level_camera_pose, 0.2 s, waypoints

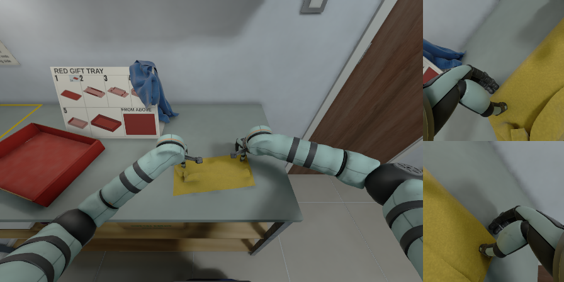R 117 523 412, 0 100 -3, -14 3 99, 32, tips 13 17 105, 18 62 105, 3 62 105. L -107 522 379, 0 100 -3, 7 -3 -100, 29, tips 12 -18 104, 18 -59 105, 3 -60 105. Base. Head 0 36. Camera 1315, 0 73 68, 100 0 0
R529631353500600497486503599032t500500500i500500500m500500500 L473631345500600497507497400029t500500500i500500500m500500500 B500500500 E500500

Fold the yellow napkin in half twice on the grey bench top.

R529632353500600500486500599032i500500501m500501500 L473631344500600500507500400029i500499499 B500499500 E501501
